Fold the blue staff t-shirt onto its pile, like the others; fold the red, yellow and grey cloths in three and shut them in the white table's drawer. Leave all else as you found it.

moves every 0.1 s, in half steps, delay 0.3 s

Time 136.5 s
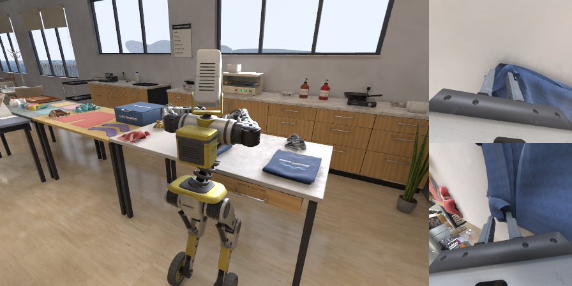C522 R447653610440573534563569464025e542587563 L472653657494600503586507449025e421592609

R510430495499500496505e515454499 L512430496500500500504
R515428493494500492500e513452498 L515430493e510460501
R528432487490500486507 L529432485499500497507
R544436477488500479500 L545436474496500494500
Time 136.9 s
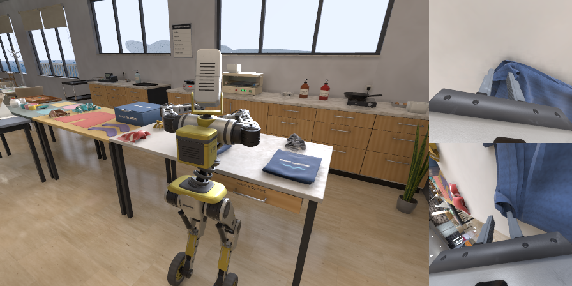C522 R446645610438569536560572465032e543588563 L471645658493600504586509450032e420590609

R559442466486500474507 L563442465496500494507
R574448458484500473500 L576448459496500494500
R579460456484500473506 L579460456496500494505
R579478456484500473500 L580478454496500494500
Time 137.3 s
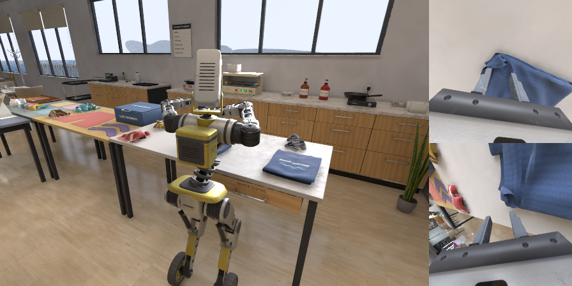C522 R453630606447579531569561460046e547577562 L479630653495600503586505450046e423583609

R577490455483500475504 L579490456497500497505
R577496457485500476500 L577498457
R576500459487500476505 L574500458501500498504
R577502457486500478500 L577502457
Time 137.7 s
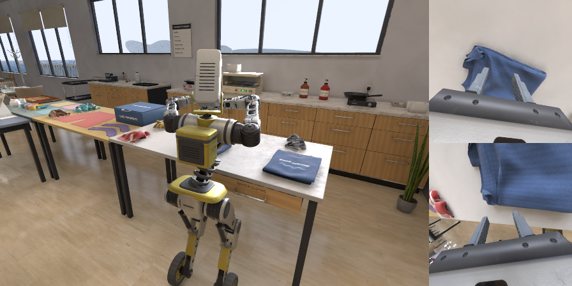C522 R470623596464591521579541454056e555566558 L496623644499600500586501449056e432579611

R579502456486500478504 L579502456498500499505
R579502456486500478500 L580500454
R577502457486500478503 L577500455500500500503
R572502459488500479500 L572502459
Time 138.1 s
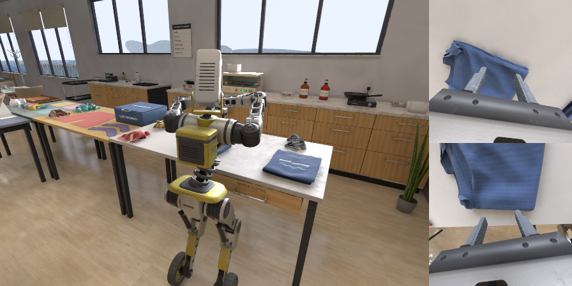C522 R486622586480597512584523451065e563561555 L512623634500600500586501449065e443579611

R560500468489500483500 L561502466
R547500476492500487500 L547502474
R531502483494500492500 L531500483
hold
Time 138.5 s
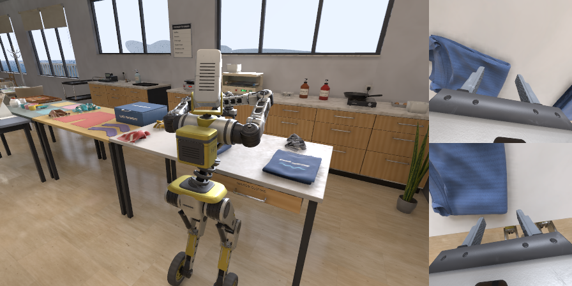C522 R502622577495600503586506450068e571558550 L528622625499600500586501449068e457578610

R504502499499500497505 L504500499499500497505
L502502501
L500502500500500500497
R500500500500500500497
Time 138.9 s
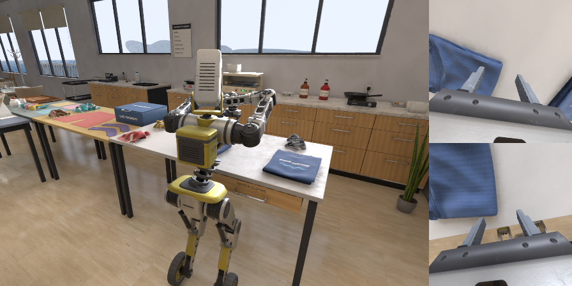C522 R507622574499600500586501449068e574557548 L533622622499600500586501449068e463578608

hold
hold
hold
R487520502500502500500 L496522494500502500500
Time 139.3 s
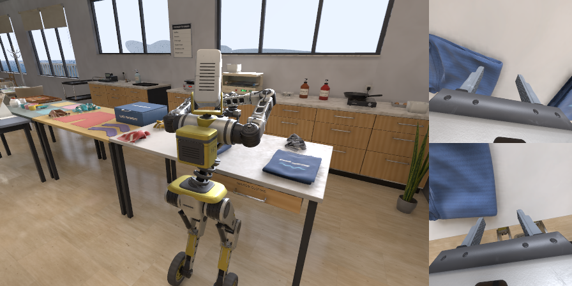C522 R507622574500600500586500449070e574557548 L533622622500600500586500450070e463578608

R473544503500504500496 L488544487500506500495e478514507
R463562502500508500500 L479562482498508499500
R457572502500510500497 L476572477498508499497
R457572502499510502500 L476572477500510500500
R463566502499510502497 L481566483500510500497
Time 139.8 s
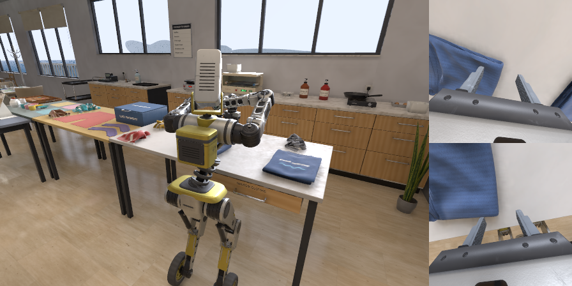C522 R505627574500600500586500448066e571558550 L531627620499600500585501448066e461579609

R476558502500510500500 L486560486500510500500
R485552501500508500500 L491552490500510500500
R493544502500506500500 L495546496
R497540501 L500540500498502499500
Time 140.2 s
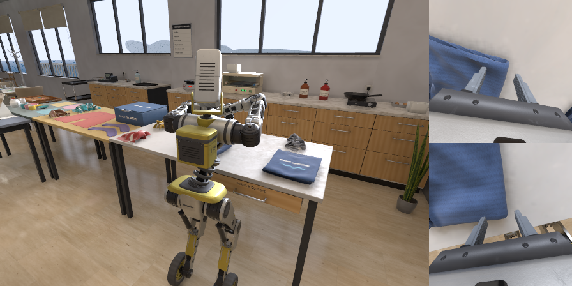C522 R496642574500600500581500442060e562565556 L527642616500600500581500442060e455586611

R500536500 L502536501
R500532500 L501534498
R500526500 L500526500
R500520500 L500520500
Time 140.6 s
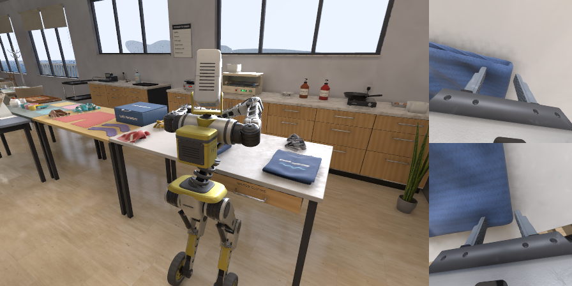C522 R494652575500600499579500438060e558570559 L525652615500600500579500438060e453591611

R502514501 L500514500
R502510501 L502510501
R502508501500500500500
hold
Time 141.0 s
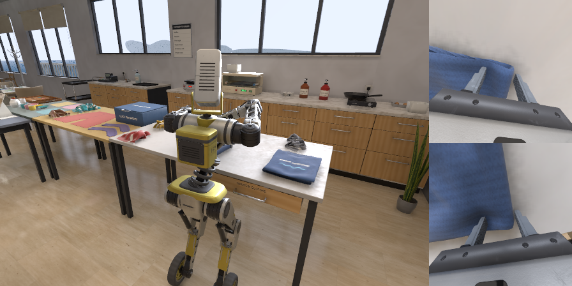C522 R493657574500600500579500438060e558573560 L525657615500600500579500438060e454594611

hold
hold
R502506501498500499494 L500506500498500499493
hold
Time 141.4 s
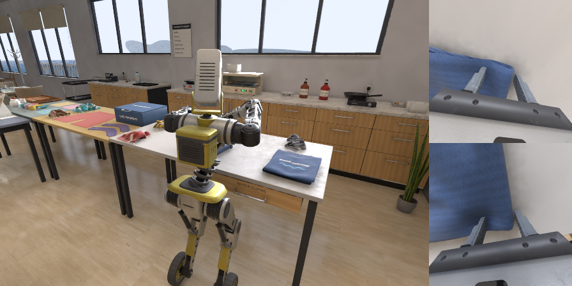C522 R493658575499600501579501438060e558573560 L525658615499600500579501438060e454594611

hold
R503506499499500497500
hold
hold
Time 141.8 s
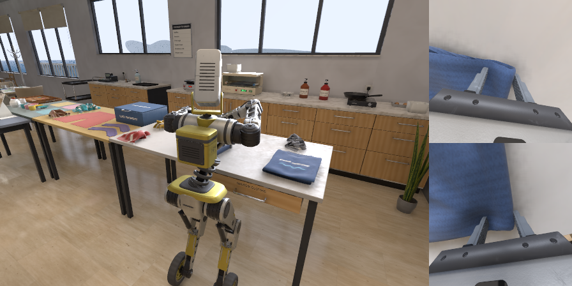C522 R493658575499600501579501438054e558573560 L525658615499600500579501438053e454594611

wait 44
R503506499498500499490 L503506499498500499491
R503506499498500499490
hold
L501508498
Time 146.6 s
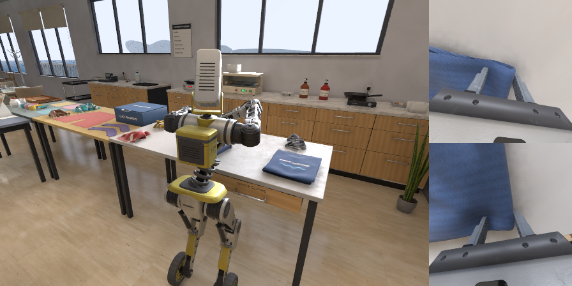C522 R493658575499600501579501438054e558573560 L525658615499600500579501438053e454594611

R503506499499500497495 L501508498501500498494
hold
hold
hold
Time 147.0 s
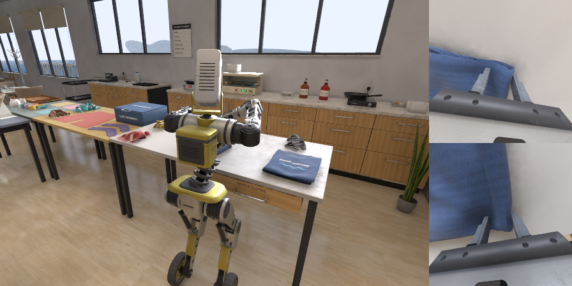C522 R493658575499600501579502439044e558573560 L525658615499600500579501438045e454594611

R503508497498500499492 L501506498498500499493
hold
hold
hold
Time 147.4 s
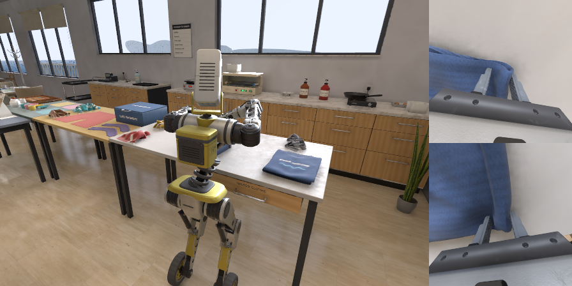C522 R493658575499600501579501439032e558573560 L525658615499600501579501438033e454594611

R503506499497500497493 L503508499498500499492
hold
R503508499498500499500
hold
R505506498498500499493 L501508498498500499493
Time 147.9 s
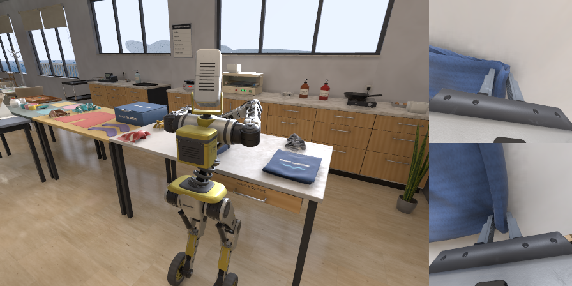C522 R493658575499600501579501439026e558573560 L525658615499600501579501438025e454594611

hold
R503508499498500499491 L500508500498500499492
hold
R503508499498500499493 L501508498498500499494
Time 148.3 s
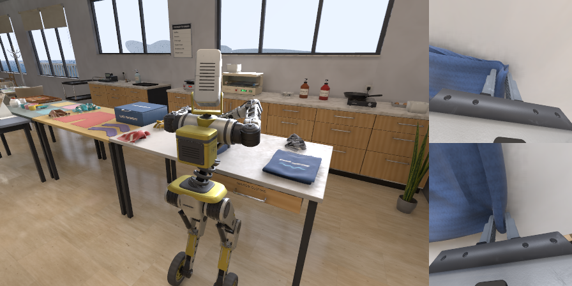C522 R493658575499600501579501439020e558573560 L525658615499600501579501438020e454594611

R503508499499500497493
hold
hold
hold
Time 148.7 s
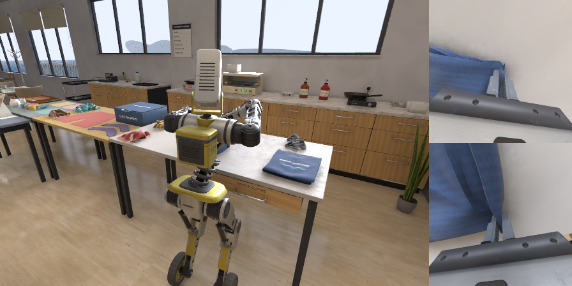C522 R494658575499600500579501439009e558573560 L525658615499600500579501438009e454594611

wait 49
R500498500 L500498500
R500486500 L499486502
R500472500 L499472502
R500460500 L499460502
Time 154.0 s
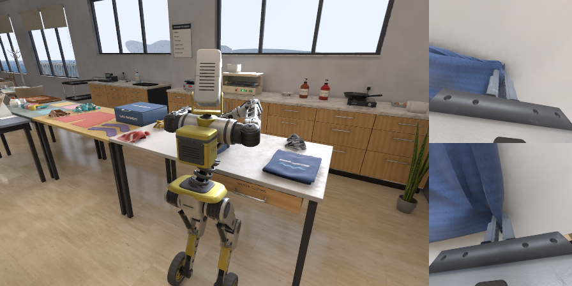C522 R494658575500600500579500439009e557573560 L525658615499600500579500438009e454594611

R499456502 L499456502
R499456502 L499456502
R499456502 L499456502
R497456501 L499454502
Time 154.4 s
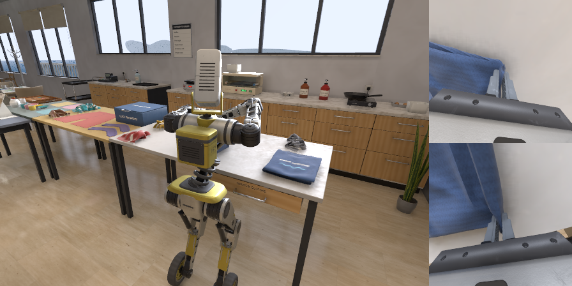C522 R493652575500600500579500439009e558570559 L525652615499600500579500438008e453591611

R499454502 L499456502
R499456502 L501456503
R499460502 L501460503
R499464502 L499464502
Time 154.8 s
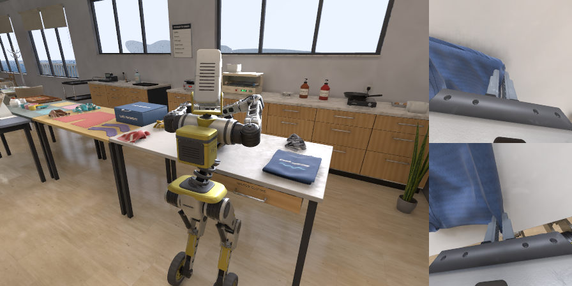C522 R493642575500600500579500439009e559565557 L525642615499600500579500438008e453587611

R499472502 L499472502
R499480502 L501480503
R500490500 L502490501
hold
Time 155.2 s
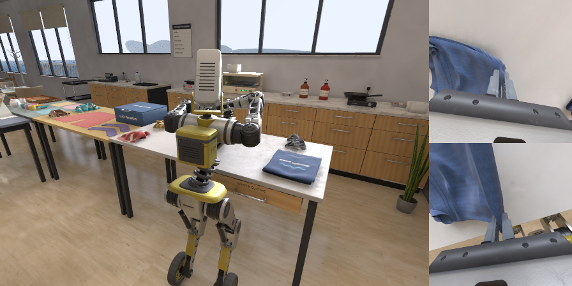C522 R493633575500600500579500439009e560561555 L524633615499600500579500438008e453583611

R500500500
hold
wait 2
R499486504 L499486504
R496470505 L496470505
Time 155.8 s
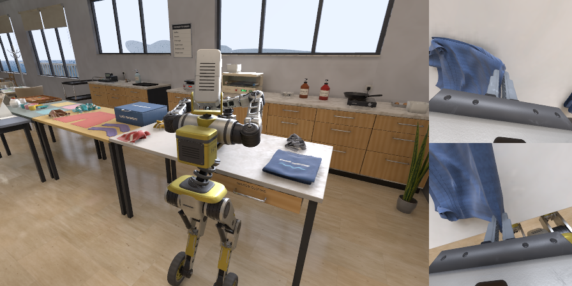C522 R493630575500600500579500439009e560560555 L524630616499600500579500438008e453581611

R493454508 L493454508
R490444509 L492444510
R492440510 L494438511
R495438509 L496438511
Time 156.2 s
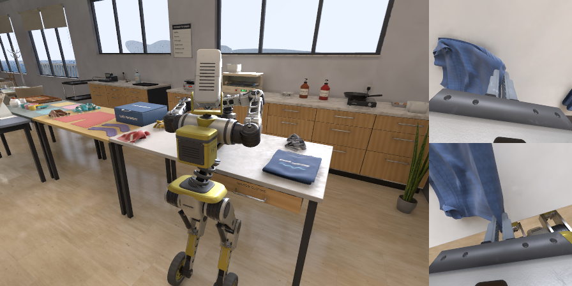C522 R492625576500600500579500439009e560559554 L523626616499600500579500438008e453580611

R497438509 L499438510
R499438508 L501438509e507454487
R502438507 L504436508e509444482
R504434508 L506434506e514446479
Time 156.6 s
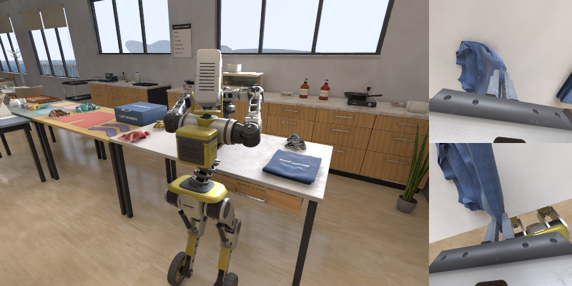C522 R491612578500600500579500439009e558554553 L522612618499600499579500438008e452574610

R506430508 L510432508e519448477
R508428507 L511428510e523446472
R507430509 L511430510e528450469
R507436509 L511434510e530456468
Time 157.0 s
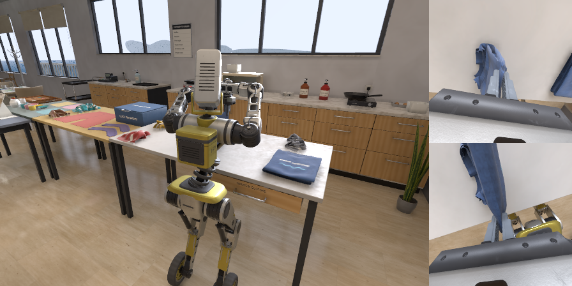C522 R491598580500600500579500439009e556549550 L523598620499600499579500438008e454563606

R509444510 L509442510e530464470
R510452508 L509452510e526474475
R513464507499492497500 L507464511501492496500
R517472506498482495500e489484488 L505474510500482494500
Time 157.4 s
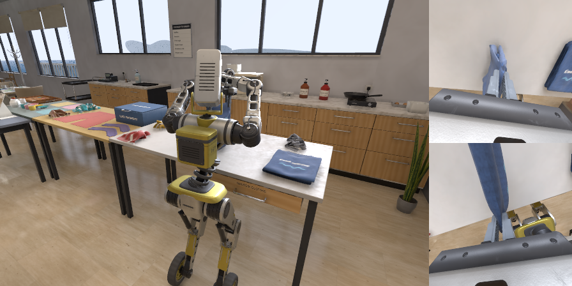C522 R493583582500600500579500439009e554544547 L525583622499600499579500438008e460552600

R522478504496478492500e490478481 L500480511497478490500
R528482499497476490500e494478481 L499482510497476490500
R535484497498474489500e500478481 L495482513497474490500
R537484496498474489500e504478478 L493484514498472489500
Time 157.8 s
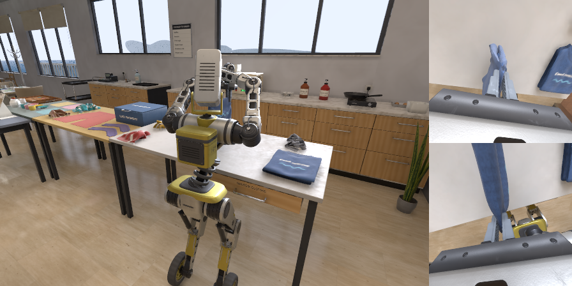C522 R496575583503600499584497446009e552541545 L526576624503600499584497445008e464548596

R540486495497474490500e508478477 L490486516496472488500
R545488493495474490500e513480475 L490488516495474490500
R547488493495474490500e513480475 L491488514497474490500
R545488493497474490500e514480473 L491490514497474490500
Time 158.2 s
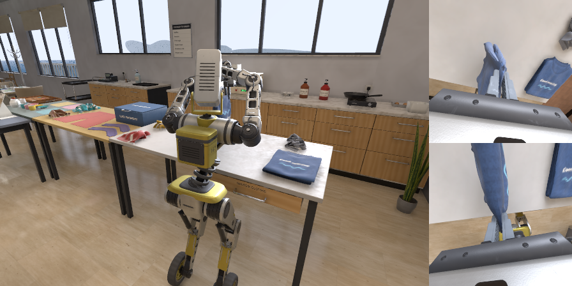C522 R503572582511599498592489463009e552536540 L525572627511599498592489463008e461547597

R547488493498474489500e514482473 L492490512495474490500
R546490495498472489500e512482472 L494490511495474490500
R543492498497474490500e511484474 L497492508498474489500
R542492500498474489500e513488481 L498492506500472489500
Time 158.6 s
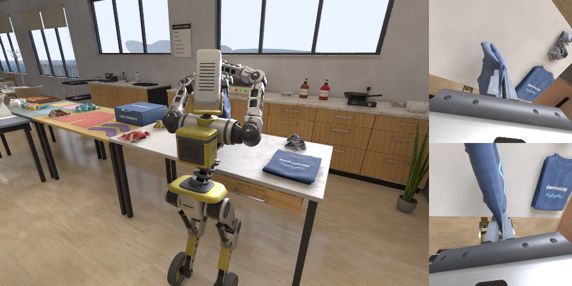C522 R513569580519598498597481482008e555532535 L522569629519598498597481482008e457547598

R542490502500474487500e512488479 L499490504501474490500
R541490504502474488500e512484472 L501490503502474488500
R542492506504474489500e517488476 L499492502503474486500
R544492507505474487500 L498492499505474487500
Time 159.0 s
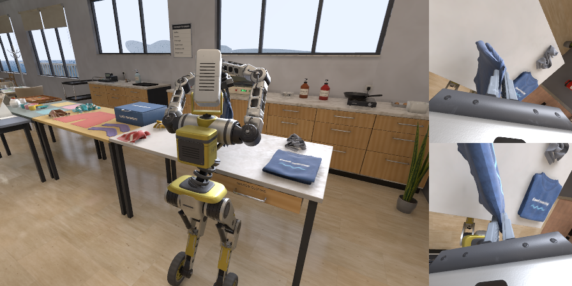C522 R523567579527596501596473502008e558529530 L522567631527596501596473502008e451547598

R544492507503476486500 L499492497504474489500
R543490509502476488500 L497492497504476489500
R543492511504474489500 L495492496504476489500
R540494512505474487500 L496492494502474488500e471502498
